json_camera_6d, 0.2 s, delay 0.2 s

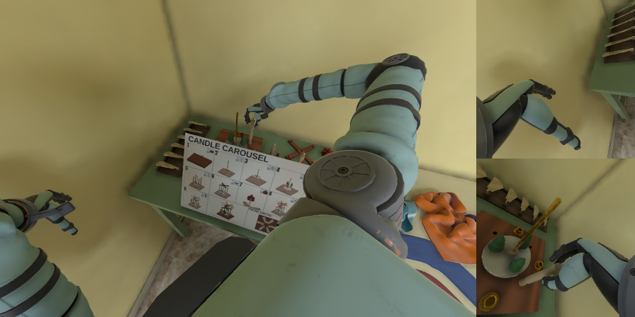R 64 -162 726, -4 62 78, -70 -57 42, 30, tips 13 18 105, 20 61 106, 5 61 106. L -407 134 381, -4 62 78, 66 61 -45, 81, tips 13 10 103, 18 -89 104, 3 -90 105. Base. Head -41 49. Camera 627, 4 -62 -78
{"right": {"position": [0.064, -0.162, 0.726], "rotation": [-0.709, 0.535, -0.460, -0.704, -0.575, 0.418], "gripper": 0.030, "thumb": [0.013, 0.018, 0.105], "index": [0.020, 0.061, 0.106], "middle": [0.005, 0.061, 0.106]}, "left": {"position": [-0.407, 0.134, 0.381], "rotation": [0.752, -0.495, 0.435, 0.658, 0.606, -0.447], "gripper": 0.081, "thumb": [0.013, 0.010, 0.103], "index": [0.018, -0.089, 0.104], "middle": [0.003, -0.090, 0.105]}, "base": [0.000, 0.000, 0.000], "head": [-0.719, 0.850]}

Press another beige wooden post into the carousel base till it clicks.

{"right": {"position": [0.065, -0.170, 0.716], "rotation": [-0.709, 0.535, -0.460, -0.704, -0.575, 0.418], "gripper": 0.030, "thumb": [0.013, 0.018, 0.105], "index": [0.020, 0.061, 0.106], "middle": [0.005, 0.061, 0.106]}, "left": {"position": [-0.407, 0.134, 0.381], "rotation": [0.752, -0.496, 0.434, 0.658, 0.607, -0.446], "gripper": 0.081, "thumb": [0.013, 0.010, 0.103], "index": [0.018, -0.089, 0.104], "middle": [0.003, -0.090, 0.105]}, "base": [0.000, 0.000, 0.000], "head": [-0.718, 0.850]}
